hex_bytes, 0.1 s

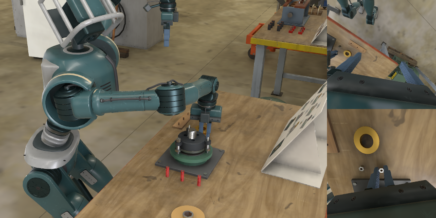R 170 797 1414, 0 100 0, 98 0 -20, 14. L 24 528 1747, 0 100 0, 4 0 100, 110. Base. Camera 822, 1 44 90, 100 -2 0

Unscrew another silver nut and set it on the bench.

80380882A800800800FFF800800800800800800000800800800
